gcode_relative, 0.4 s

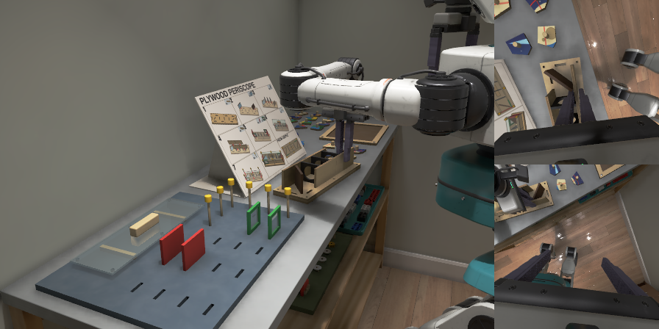R 336 -163 295, 0 0 -100, 0 -100 0, 128. L 488 69 61, 0 0 -100, -92 -40 0, 13. Base. Camera -465 907 483, 83 -45 -34, -48 -88 -2

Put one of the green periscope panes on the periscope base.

T2 G91 G1 X-0.9 Y1.5 Z30.1
